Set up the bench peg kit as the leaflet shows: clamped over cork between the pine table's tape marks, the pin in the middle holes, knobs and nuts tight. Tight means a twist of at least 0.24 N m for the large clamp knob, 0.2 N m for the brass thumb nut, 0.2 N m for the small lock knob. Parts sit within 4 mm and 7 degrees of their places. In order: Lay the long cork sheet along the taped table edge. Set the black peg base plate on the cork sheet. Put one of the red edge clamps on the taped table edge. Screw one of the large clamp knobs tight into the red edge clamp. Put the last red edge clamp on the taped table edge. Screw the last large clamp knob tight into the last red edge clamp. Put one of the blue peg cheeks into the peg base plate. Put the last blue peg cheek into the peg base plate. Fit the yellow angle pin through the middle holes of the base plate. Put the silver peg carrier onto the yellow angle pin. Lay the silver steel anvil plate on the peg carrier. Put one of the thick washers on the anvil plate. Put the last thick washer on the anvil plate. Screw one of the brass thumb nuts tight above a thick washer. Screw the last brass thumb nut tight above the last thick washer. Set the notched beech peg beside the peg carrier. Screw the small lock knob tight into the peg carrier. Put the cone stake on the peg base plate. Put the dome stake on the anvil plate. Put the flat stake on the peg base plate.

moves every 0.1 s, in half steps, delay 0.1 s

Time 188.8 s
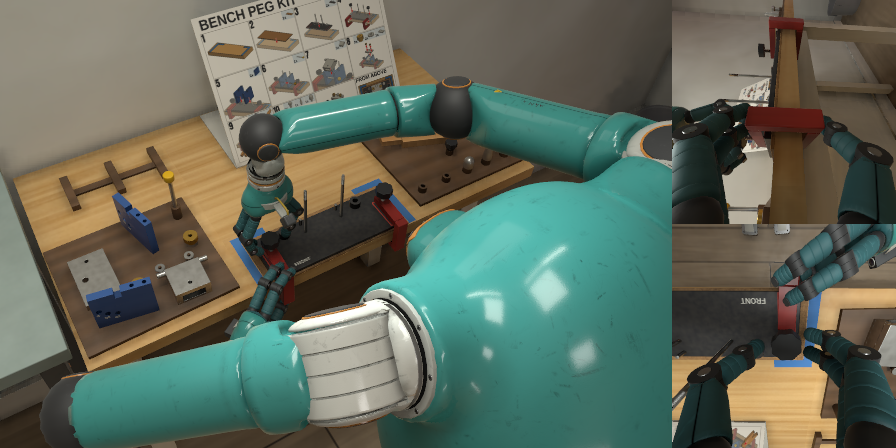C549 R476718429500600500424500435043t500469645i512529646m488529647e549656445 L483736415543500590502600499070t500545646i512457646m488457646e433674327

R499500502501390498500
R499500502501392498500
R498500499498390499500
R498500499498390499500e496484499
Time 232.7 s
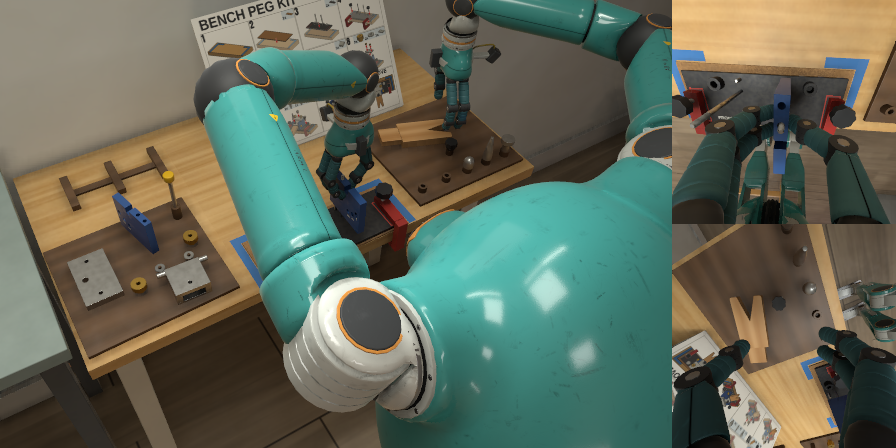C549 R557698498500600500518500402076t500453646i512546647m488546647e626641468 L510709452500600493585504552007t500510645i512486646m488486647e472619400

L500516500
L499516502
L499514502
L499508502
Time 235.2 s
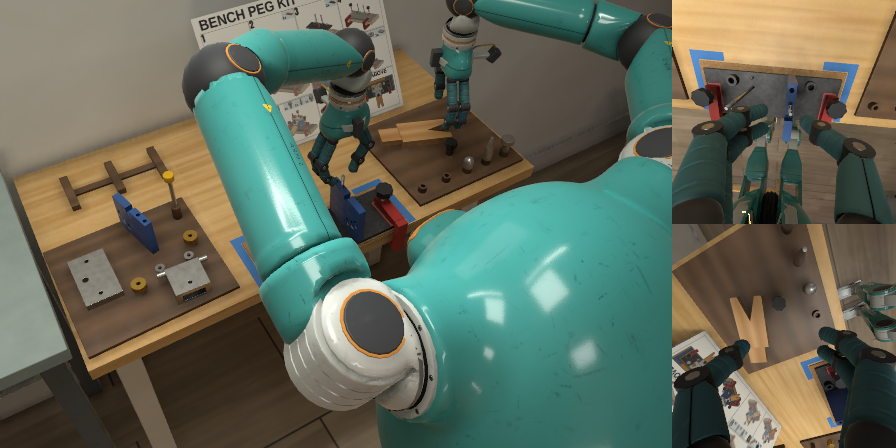C549 R558698498500600500518500402076t500453646i512546647m488546647e626641468 L507698452500600495581504558034t500526646i512475647m488475646e470611396

L428492488502412504500
L419500487504402505500
L413504485504402505500e467478467
L410508482505402503500e469482471
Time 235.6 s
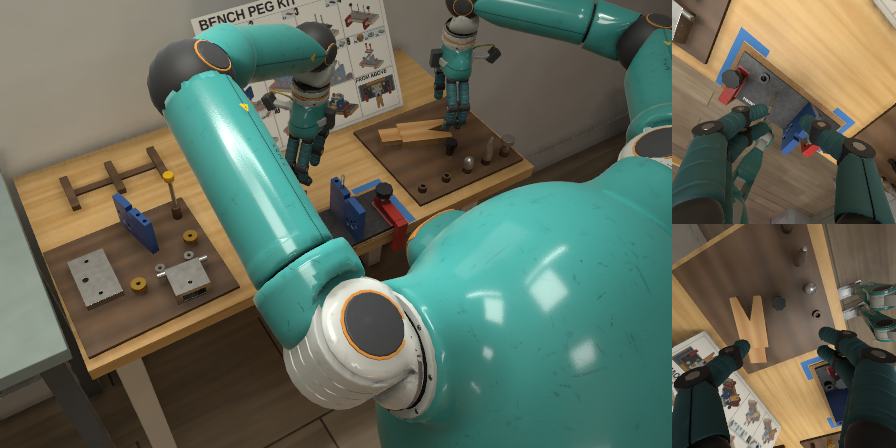C549 R557698498500600500518500402076t500453646i512546647m488546647e626641468 L491696449499600495532505595034t500526646i512475647m488475646e462606390

L408508484505402503500e469488471
L407506486503402502500e471492472
L408506484503402502500
L408508484503402502500
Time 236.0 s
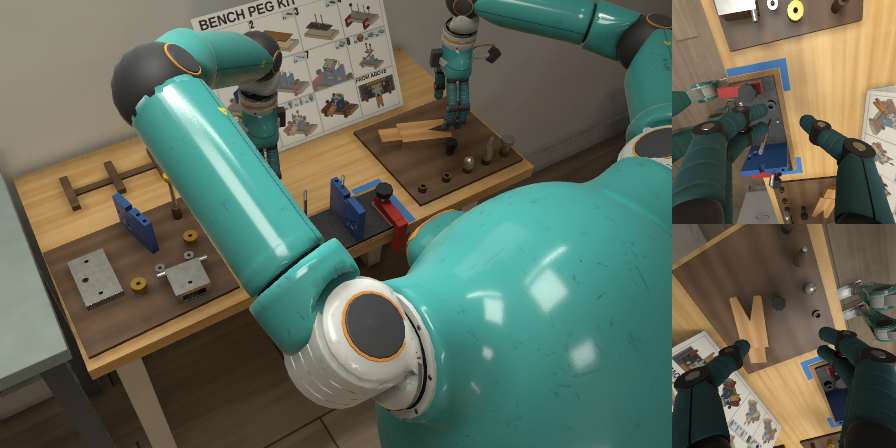C549 R557697498500600500518500402076t500453646i512546647m488546647e626641468 L471697446500600497459503591034t500526646i512475647m488475646e455603383

L408506484502402504500
L408508484502402504500e471512475
L408508484503402502500
L408508484504402501500e469522475
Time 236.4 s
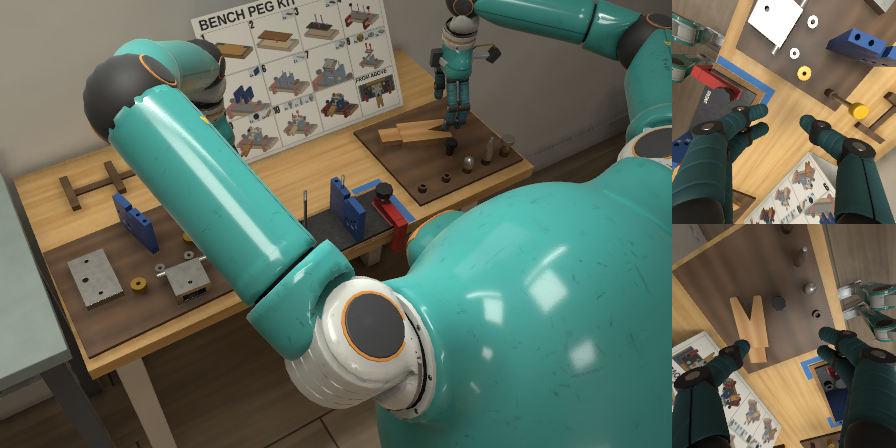C549 R557697498500600500518500402076t500453646i512546647m488546647e626641468 L453699443500600497412501547034t500526646i512475647m488475646e449604378

L410508485503402502500e472524478
L410508485502404501500e474530481
L413508485502408501500e479528485
L424504486503420502500
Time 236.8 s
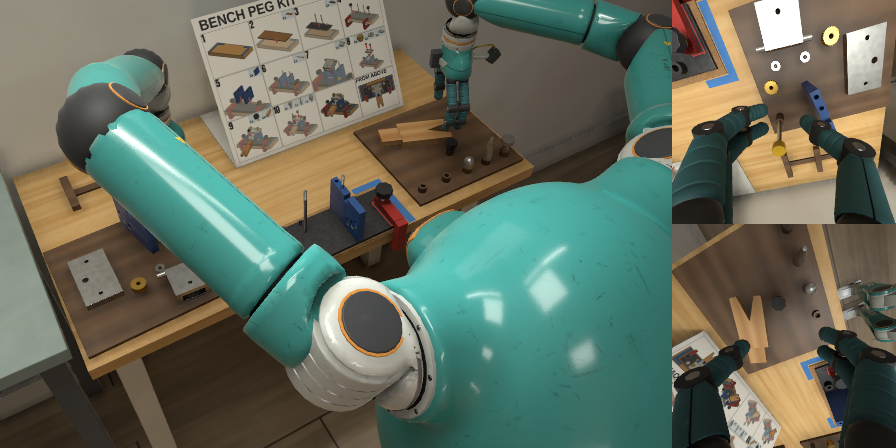C549 R557698498500600500518500402076t500453646i512546647m488546647e626641468 L433701439500600499403500475034t500526646i512475647m488475646e443610373

L444504489502438501500
L469500495503466500500
hold
L500502500500498500500
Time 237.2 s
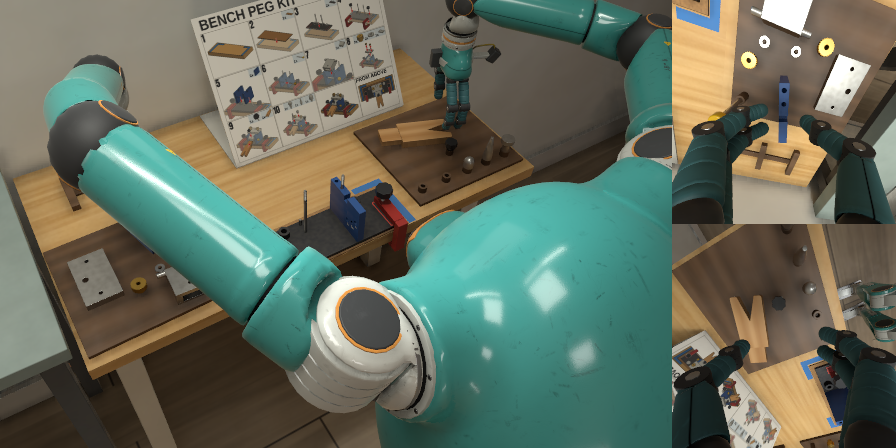C549 R557698498500600500518500402076t500453646i512546647m488546647e626641468 L418702437500600500431500428034t500526646i512475647m488475646e441613371

hold
hold
L499524502
L500548503500502500500
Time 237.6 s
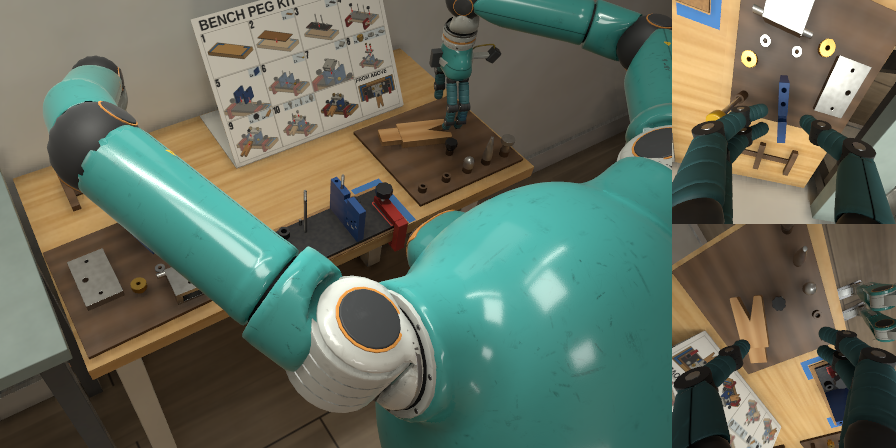C549 R557698498500600500518500402076t500453646i512546647m488546647e626641468 L418702437500600500432500427034t500526646i512475647m488475646e441613371

L500560503500502497500
L500554503
L499542502
L500526500
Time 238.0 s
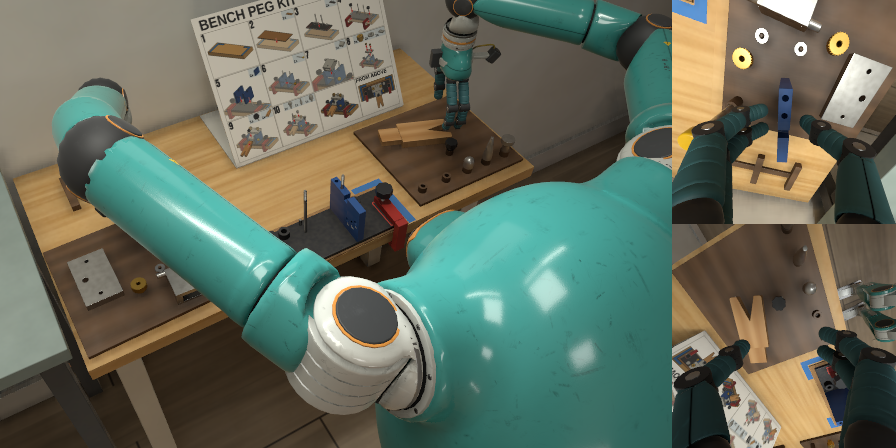C549 R557698498500600500518500402076t500453646i512546647m488546647e626641468 L418713437502600500431501428034t500526646i512475647m488475646e441621374

hold
L500504500
hold
Lt500494500i500505500m500504500
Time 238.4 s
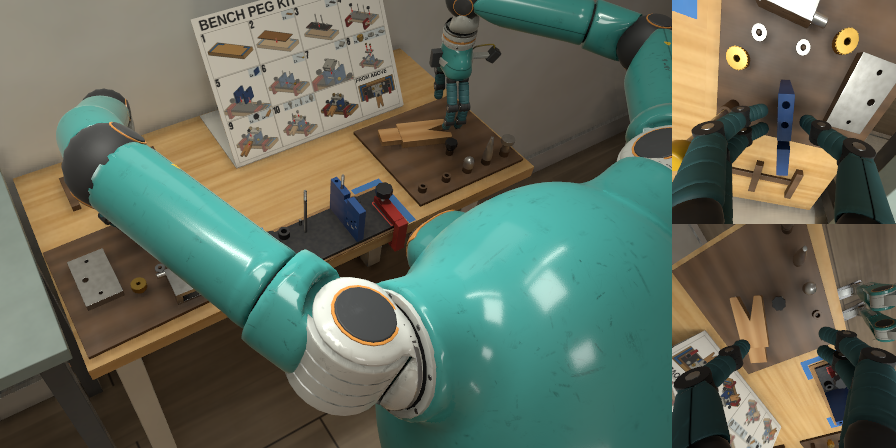C549 R557697498500600500518500402076t500453646i512546647m488546647e626641468 L418717437501600500431501428034t500526646i512475647m488475646e441623375

hold
Li500505500m500504500
Lt500494500i500505500m500504500
Lt500495500i500505500m500504500
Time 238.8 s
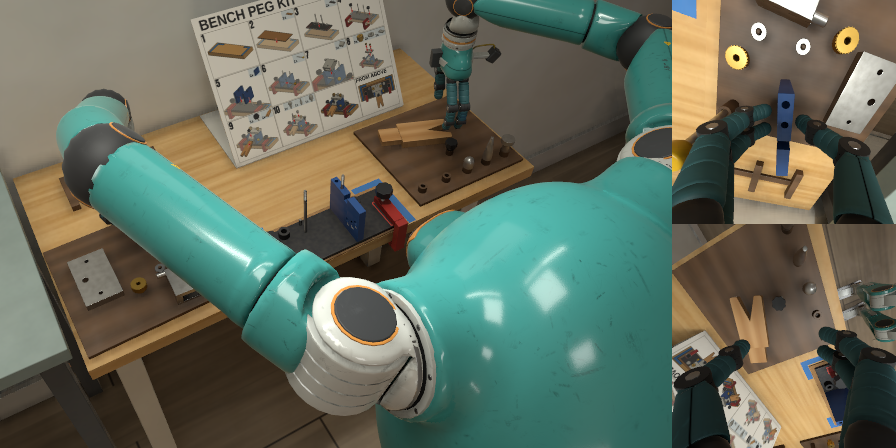C549 R557698498500600500518500402076t500453646i512546647m488546647e626641468 L418717437502600500431501428025t500521646i512479647m488479646e441623375

Lt500495500i500505500m500504500
Lt500494500i500505500m500504500
Lt500495500i500505500m500504500
Lt500494500i500505500m500504500
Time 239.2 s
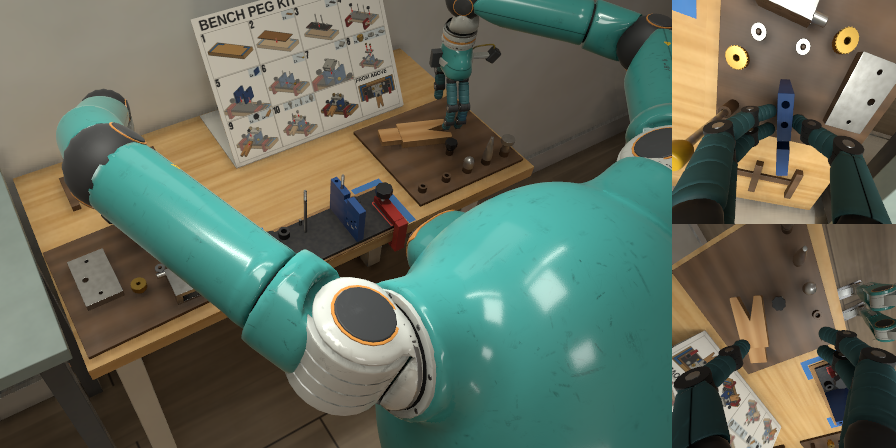C549 R557698498500600500518500402076t500453646i512546647m488546647e626641468 L418717437501600500431501428014t500515646i512484647m488483646e441623375

Lt500500499i500500499m500504501
Lt500498499i500502499m500500501
Lt500486494i500511496m500508497
Lt500474487i500519492m500517492
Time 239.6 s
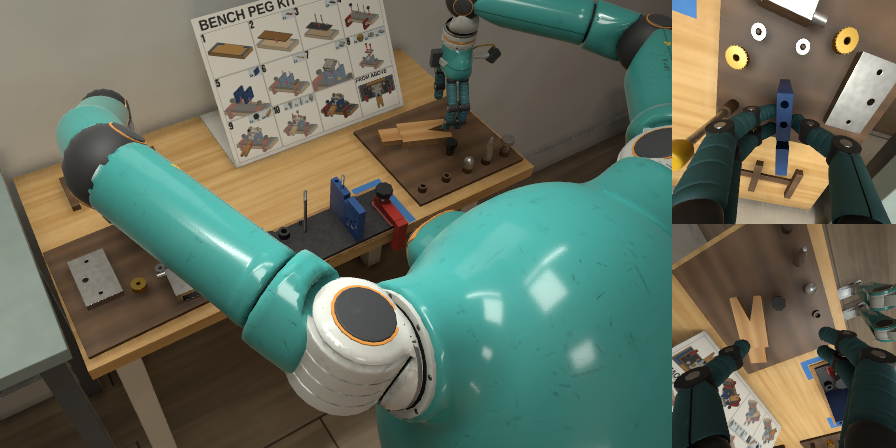C549 R557698498500600500518500402076t500453646i512546647m488546647e626641468 L418717437501600500431501428012t500514646i512485647m488485647e441623375

Lt500467480i500526488m500524487
Lt500469481
L500486500i500526487
L500462500m500524488
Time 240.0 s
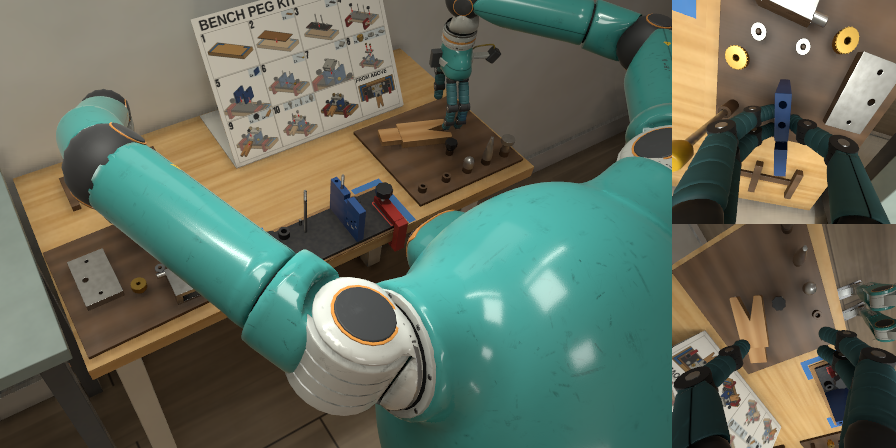C549 R557698498500600500518500402076t500453646i512546647m488546647e626641468 L418717437502600500431501428007t500511645i512486646m488486646e441623375

L502432501
L503406500
L511400498
L524410500500504500500
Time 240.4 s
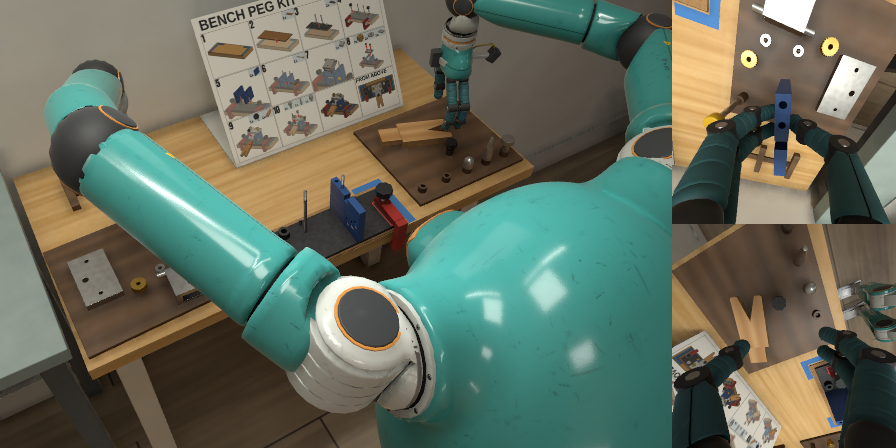C549 R557697498500600500518500402076t500453646i512546647m488546647e626641468 L418701437501600500431501428007t500511645i512486646m488486646e440615372

L538428502500526500500
L544442504500564500500
L549456503499590502500
L559462503500598500500e507472493
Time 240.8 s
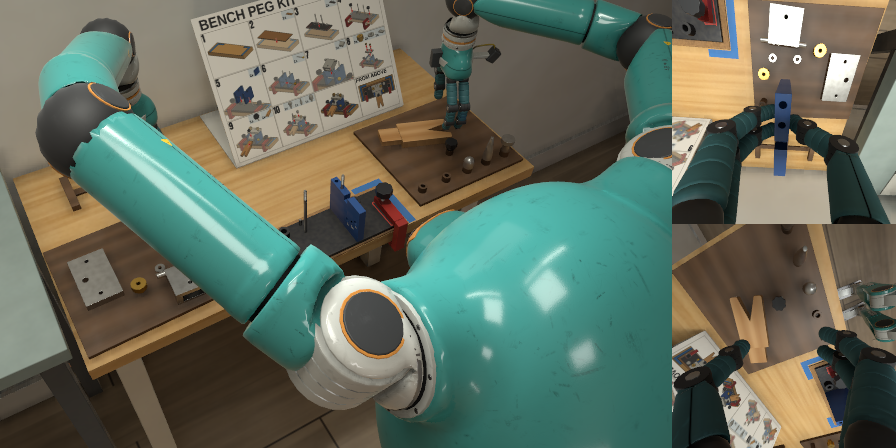C549 R557698498500600500518500402076t500453646i512546647m488546647e626641468 L427686438501600500411501454007t500511645i512486646m488486646e442605368

L565464505500598500500e508476496
L570468505500600500500e507482497
L573474505500598500500
L575478504499598502500
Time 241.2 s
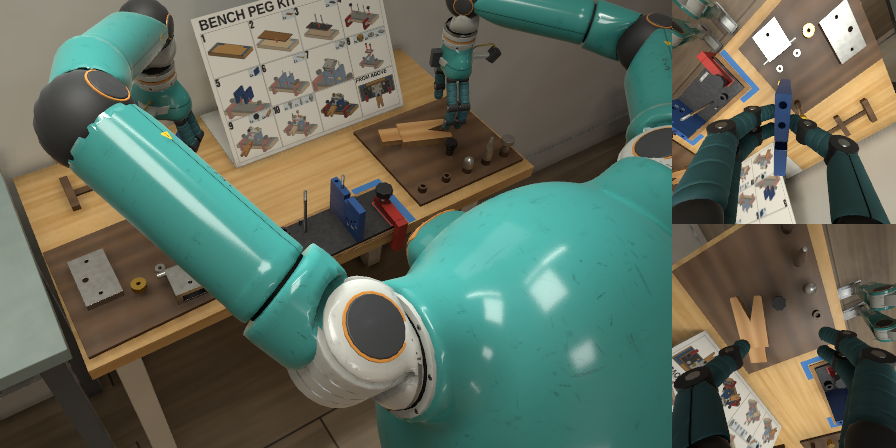C549 R557697498500600500518500402076t500453646i512546647m488546647e626641468 L439680439501600500401501517007t500511645i512486646m488486646e443600366

L574480506499600502500
L574488506498600499500
L575494504498598499500
L575498504498598499500
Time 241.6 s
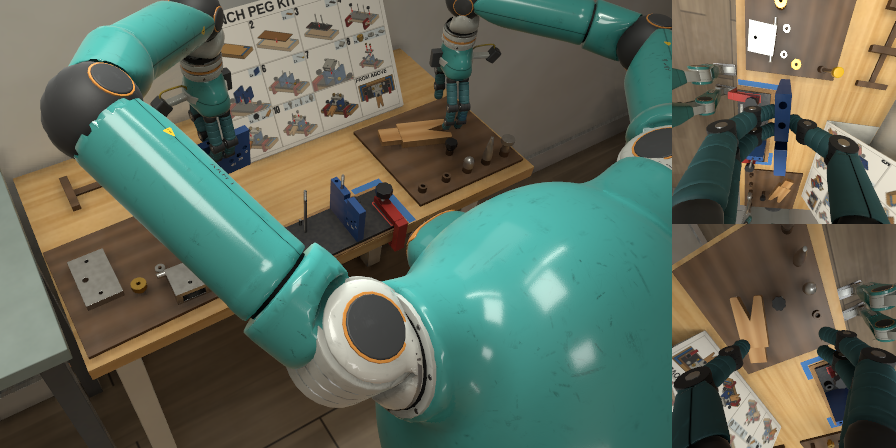C549 R558698498500600500518500402076t500453646i512546647m488546647e626641468 L457676440500600500447500585007t500511645i512486646m488486646e445598368

L577504506500598500500e515502523
L579510507500598500500e519502526
L577512506500600500500
L573516505497600500500
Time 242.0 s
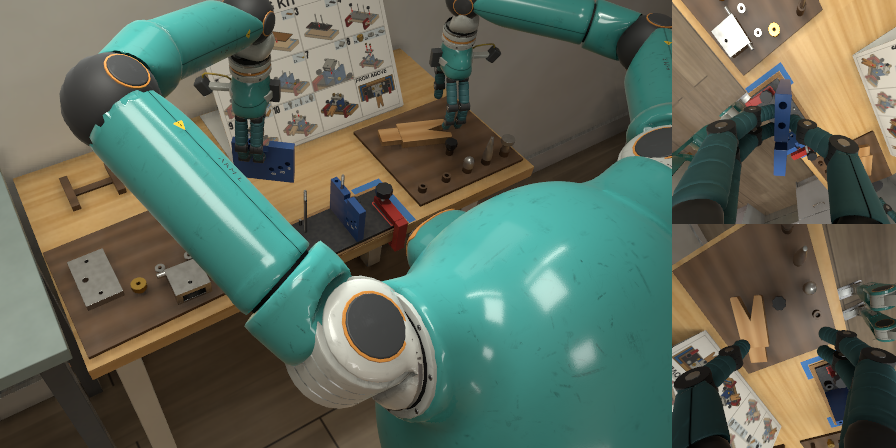C549 R557697498500600500518500402076t500453646i512546647m488546647e626641468 L472677441500600500510500600007t500511645i512486646m488486646e448599372

L563514505497598500500i500526488m500525487
L555512505498596499500
L549518503498576499500
L542524503500538500500e517508522
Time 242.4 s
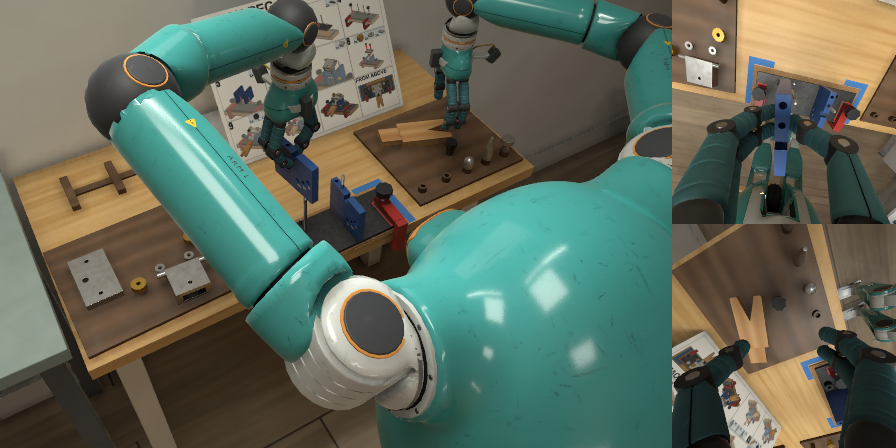C549 R557698498500600500518500402076t500453646i512546647m488546647e626641468 L488681442500600500580500560007t500511645i512487647m488486646e451603379

L530522502
L514508500
L503500500
hold
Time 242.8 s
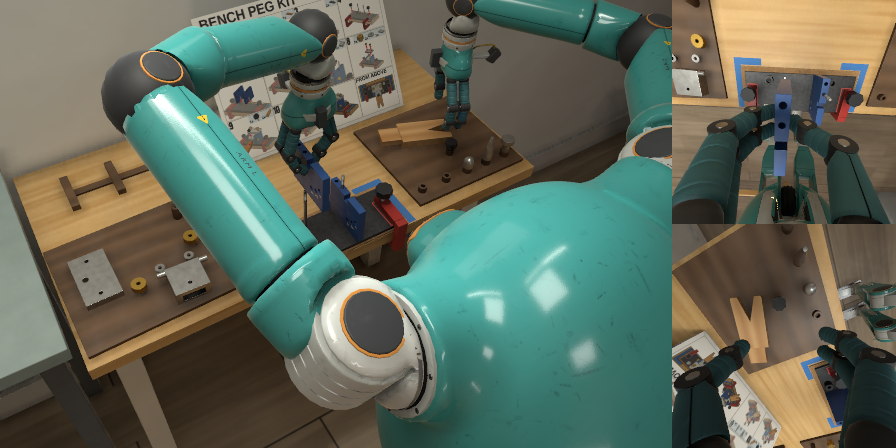C549 R558698498500600500518500402076t500453646i512546647m488546647e626641468 L494684442500600500585500552007t500511645i512487647m488486646e453605382

hold
L500500500497500500500
L500504500496500502500
L500508500496500502500
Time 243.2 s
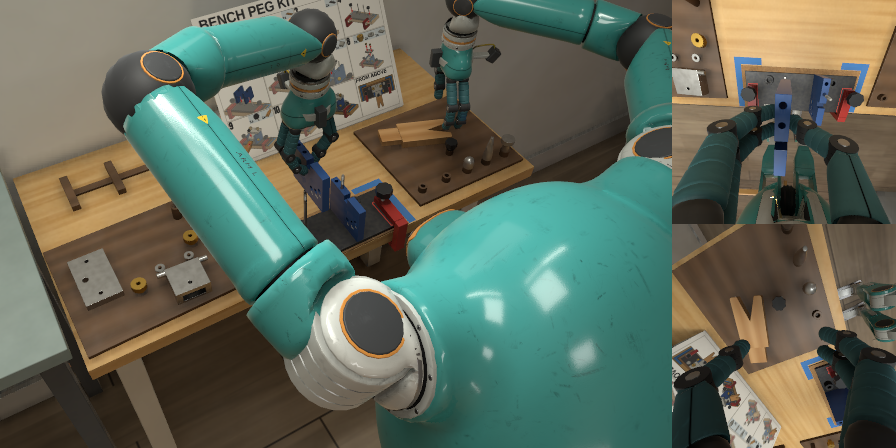C549 R557698498500600500518500402076t500453646i512546647m488546647e626641468 L493684442500600499585501552007t500511645i512487647m488486646e454605383

L499510502
L499510502497500500500
L500508500
L500508500
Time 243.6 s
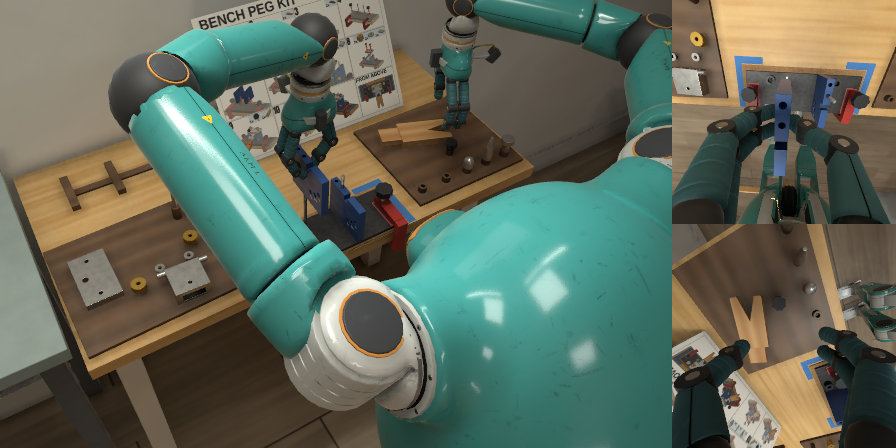C549 R557698498500600500518500402076t500453646i512546647m488546647e626641468 L493687442499600497585503552007t500511645i512487647m488486646e454606384

L500508500
L500510500
L500510500
L500508500
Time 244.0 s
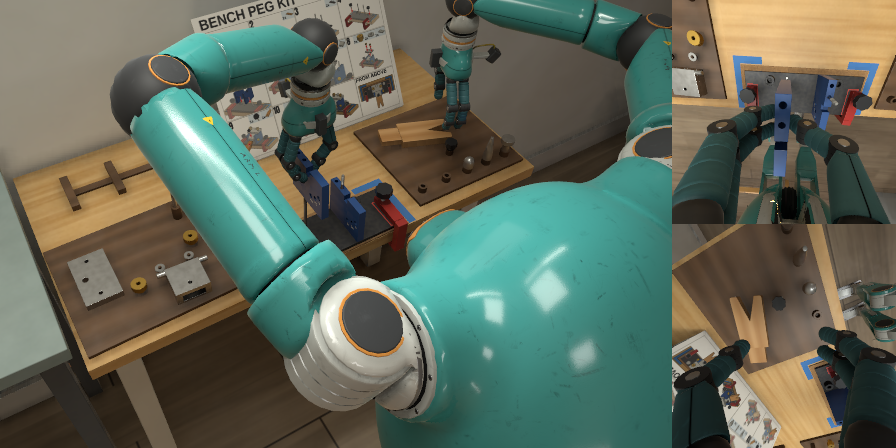C549 R557698498500600500518500402076t500453646i512546647m488546647e626641468 L493689442499600497585503552007t500511645i512487647m488486646e455608385

L500508500
L500506500
Lt500471482m500525486
L500500500
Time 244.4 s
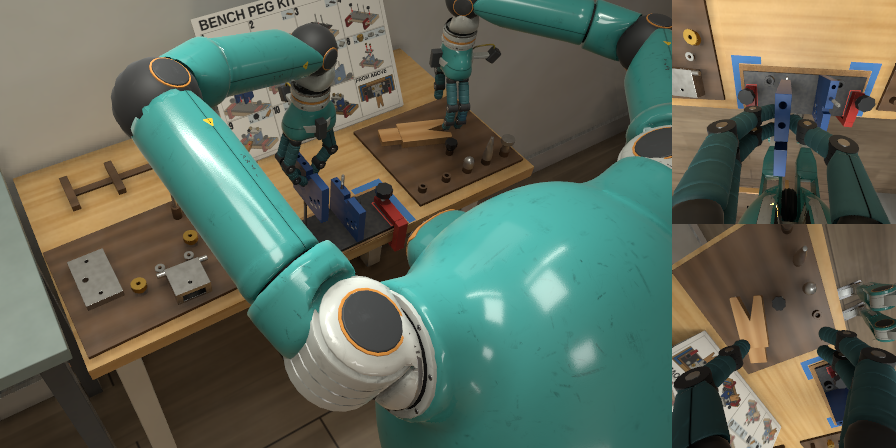C549 R557698498500600500518500402076t500453646i512546647m488546647e626641468 L493691442499600497585503552007t500511645i512487647m488487646e454609385

hold
hold
L500520500
L500542500
L498556499
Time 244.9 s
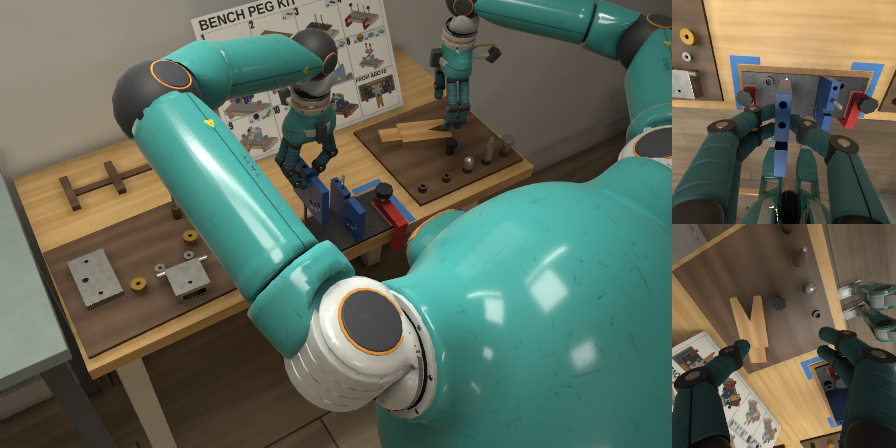C549 R557697498500600500518500402076t500453646i512546647m488546647e626641468 L493693442499600497585503552007t500511645i512487647m488487646e454610385

L497558500
L499556502
L499552502
L497540500
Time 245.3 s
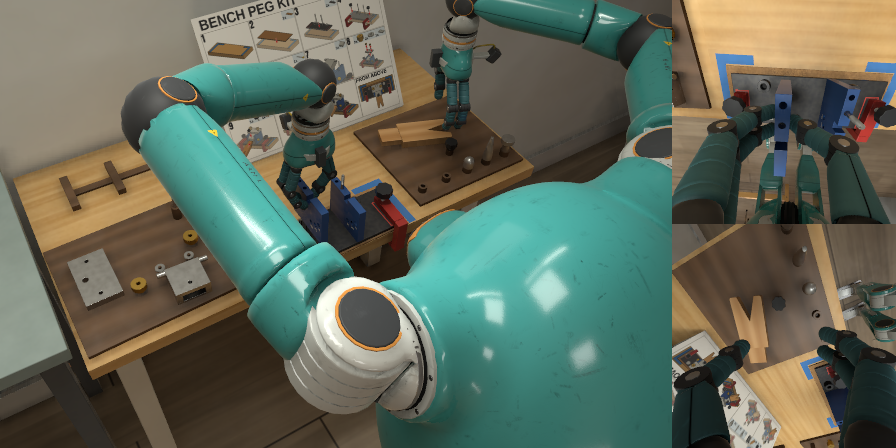C549 R558698498500600500518500402076t500453646i512546647m488546647e626641468 L494707442499600496585503552007t500511645i512487647m488487646e454617388

L499524502
L498516503
L498516503e504504505
L496516502e504502505
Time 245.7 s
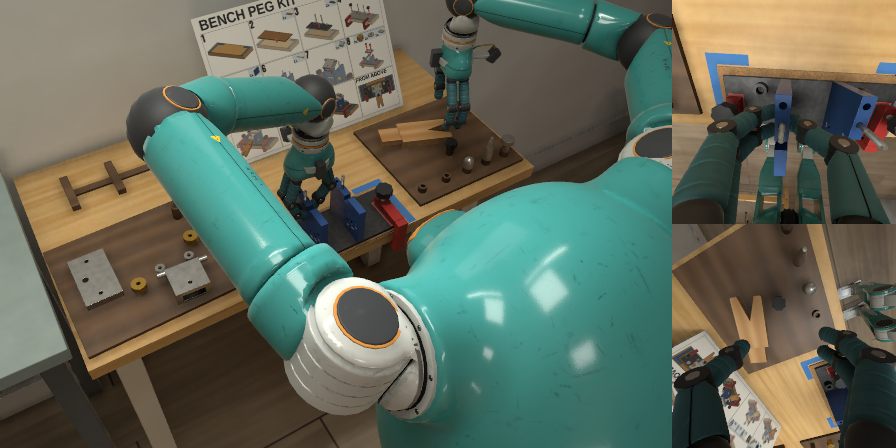C549 R557697498500600500518500402076t500453646i512546647m488546647e626641468 L494712442499600496585503552007t500511645i512487647m488487646e455621389

L498514503
hold
hold
hold
L500498500
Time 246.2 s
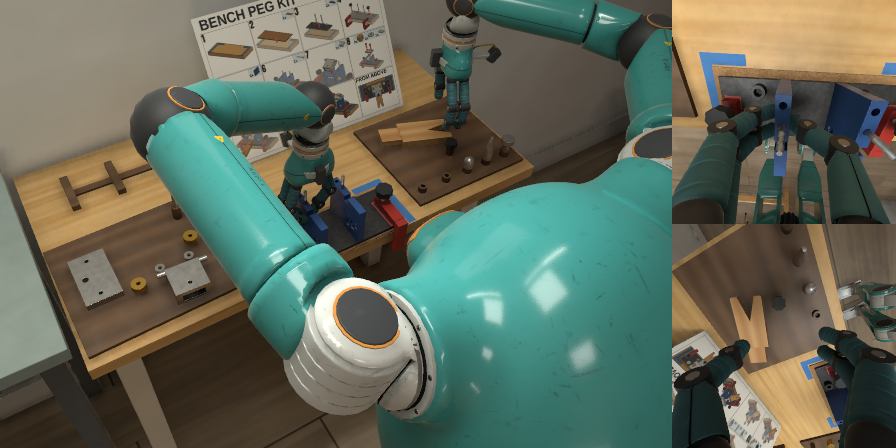C549 R558697498500600500518500402076t500453646i512546647m488546647e626641468 L494716442499600497585503552007t500511645i512487647m488487646e455622390

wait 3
L499500502t500475486i500522490m500522489
Lt500489495i500510496m500510496
Lt500501500i500499500m500499500
Lt500502500i500498500m500498500
Lt500503500i500497500m500497500
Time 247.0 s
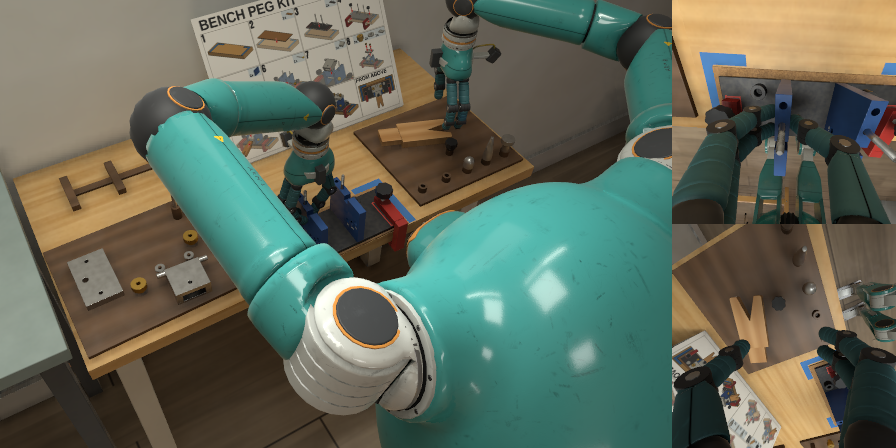C549 R557698498500600500518500402076t500453646i512546647m488546647e626641468 L494715442499600497585503552011t500513646i512485647m488485647e455622390

Lt500503500i500497500m500497500
Lt500512500i500490500m500490500
Li500491500
Lm500494500
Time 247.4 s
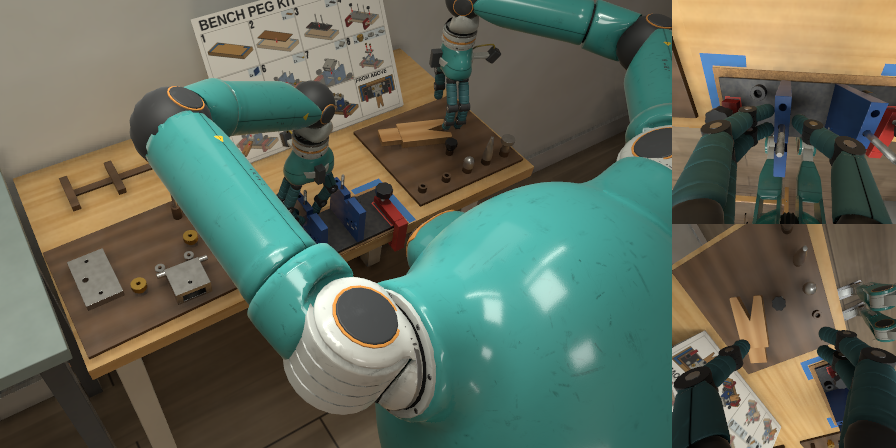C549 R557698498500600500518500402076t500453646i512546647m488546647e626641468 L493715442499600497585503553024t500520646i512479647m488479647e455622390

hold
hold
hold
L500480500
L500456500
